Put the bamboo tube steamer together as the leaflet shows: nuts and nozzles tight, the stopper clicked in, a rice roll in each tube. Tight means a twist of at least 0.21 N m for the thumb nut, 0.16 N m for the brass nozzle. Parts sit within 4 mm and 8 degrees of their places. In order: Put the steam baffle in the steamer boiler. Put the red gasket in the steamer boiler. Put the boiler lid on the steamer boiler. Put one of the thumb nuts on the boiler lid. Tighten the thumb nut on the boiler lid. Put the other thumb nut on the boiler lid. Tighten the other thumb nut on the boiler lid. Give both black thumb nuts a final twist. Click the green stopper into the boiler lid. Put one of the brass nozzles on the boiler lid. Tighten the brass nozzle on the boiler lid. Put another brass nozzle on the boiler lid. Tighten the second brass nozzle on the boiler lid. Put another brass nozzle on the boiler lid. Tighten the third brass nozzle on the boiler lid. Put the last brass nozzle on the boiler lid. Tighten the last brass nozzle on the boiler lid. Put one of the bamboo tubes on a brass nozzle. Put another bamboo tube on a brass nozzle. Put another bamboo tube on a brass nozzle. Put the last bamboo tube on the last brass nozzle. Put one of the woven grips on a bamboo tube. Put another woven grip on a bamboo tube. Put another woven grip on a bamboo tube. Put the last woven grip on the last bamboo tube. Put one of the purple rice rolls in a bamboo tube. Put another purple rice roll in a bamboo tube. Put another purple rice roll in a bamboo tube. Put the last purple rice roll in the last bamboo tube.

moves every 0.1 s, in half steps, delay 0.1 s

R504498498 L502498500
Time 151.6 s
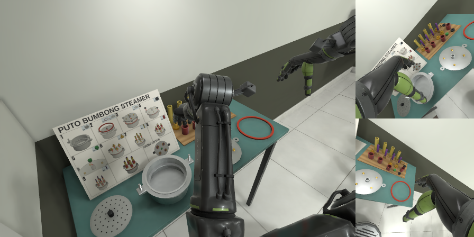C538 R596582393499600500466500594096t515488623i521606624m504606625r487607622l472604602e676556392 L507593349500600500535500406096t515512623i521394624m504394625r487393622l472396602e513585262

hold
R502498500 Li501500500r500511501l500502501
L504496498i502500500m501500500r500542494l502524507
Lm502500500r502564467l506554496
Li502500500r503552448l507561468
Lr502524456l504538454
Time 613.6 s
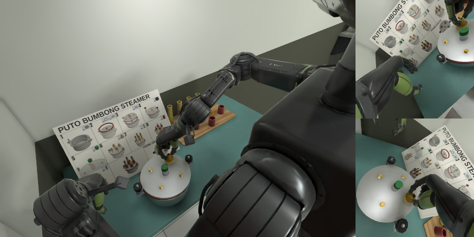C538 R484632362499600499401499511000t503537624i528557625m507544569r490542562l479540556e559572417 L438626315500600500536500407041t515481624i523425625m506425625r490460566l478461560e484633266

Rt506504500i496495499
Ri497496498
Rt506501499i496497498
Rt508500499i496497498
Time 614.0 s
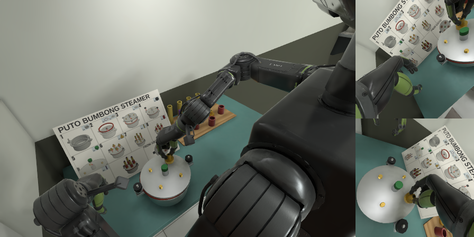C538 R483632362499600499401499511000t506540624i525557625m507544569r490542562l479540556e559572417 L438626315500600500536500407041t515481624i523425625m506425625r490460566l478461560e484633266

Rt508500499i495497498
Rt509501499i495496498
Rt508503499i495495498
Rt508504498
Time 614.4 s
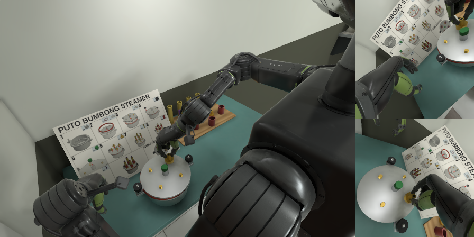C538 R483633362499600499401499511001t511536624i519560625m507544569r490542562l479540556e559572417 L438626315500600500536500407041t515481624i523425625m506425625r490460566l478461560e484633266

R504498502
Rt503496500i499502500
Rt502493501i499505500
R504498500t500494501
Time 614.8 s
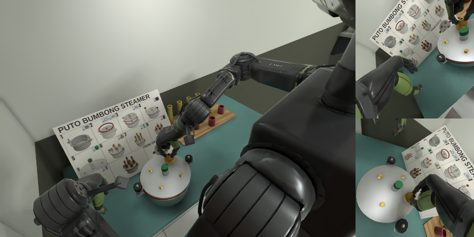C538 R483633362499600499401499511005t516534624i516562625m507544569r490542562l479540556e559572417 L438626315500600500536500407041t515481624i523425625m506425625r490460566l478461560e484633266

Rt494496500i504502500
Rt489501500i510498500
Rt486505500i512495500
Rt490507500i509494500
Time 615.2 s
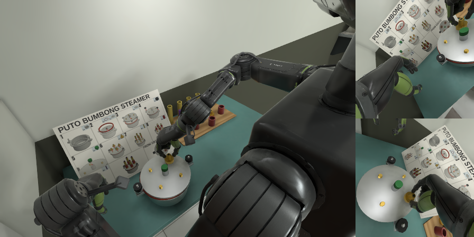C538 R484633362499600499401499511010t509530624i522564625m507544569r490542562l479540556e559572417 L438626315500600500536500407041t515481624i523425625m506425625r490460566l478461560e484633266

Rt497508499i503493499
Rt504508499i498492498
Rt506508499i495492498
Rt506504500i496495499
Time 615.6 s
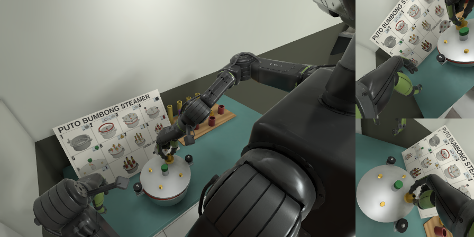C538 R484633362499600499401499511000t504538624i527557624m507544569r490542562l479540556e559572417 L438626315500600500536500407041t515481624i523425625m506425625r490460566l478461560e484633266

Rt506503500
Ri497496499
Rt507501499i496497498
Rt508501499i495497498
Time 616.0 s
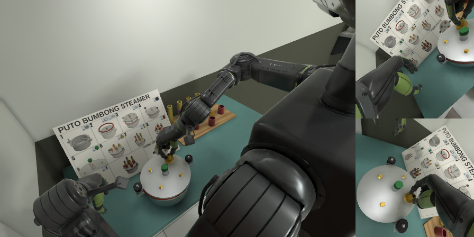C538 R483632362499600499401499511000t506539624i525557625m507544569r490542562l479540556e559572417 L438626315500600500536500407041t515481624i523425625m506425625r490460566l478461560e484633266

Rt508502499i494496498
Rt508503499i495495498
Rt508504498i496494498
hold
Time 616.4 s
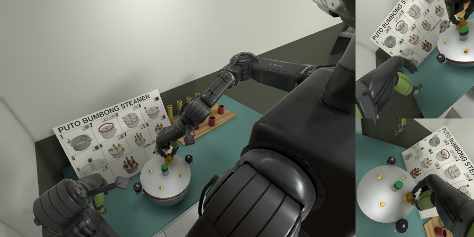C538 R483633362499600499401499511002t512535624i518560625m507544569r490542562l479540556e559572417 L438626315500600500536500407041t515481624i523425625m506425625r490460566l478461560e484633266

Rt504498500i498501500
Rt502495501i498504500
Rt501494501i499505500
Rt497496500i502503500
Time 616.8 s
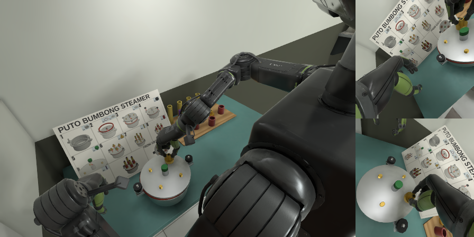C538 R484633362499600499401499511007t516532624i515563625m507544569r490542562l479540556e559572417 L438626315500600500536500407041t515481624i523425625m506425625r490460566l478461560e484633266

Rt491499500i508500500
Rt487504500i512496500
Rt488506500i512494500
Rt494507499i505493499
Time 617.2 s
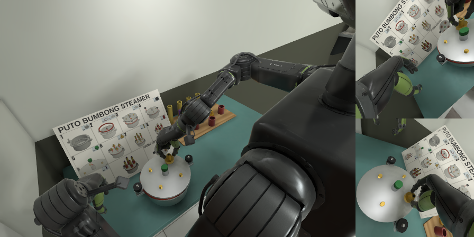C538 R484633362499600499401499511008t506531625i525563625m507544569r490542562l479540556e559572417 L438626315500600500536500407041t515481624i523425625m506425625r490460566l478461560e484633266

Rt501508499i499493499
Rt506508499i495492498
Rt507505500
hold
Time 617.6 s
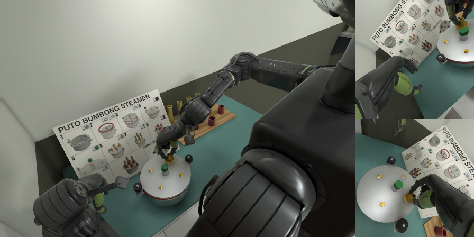C538 R483633362499600499401499511000t505539624i526557625m507544569r490542562l479540556e559572417 L438626315500600500536500407041t515481624i523425625m506425625r490460566l478461560e484633266

Rt505502500i497496499
Rt506502499i496496498
Rt507501499i495496498
Rt509501499i495496498
Rt509502499i495495498
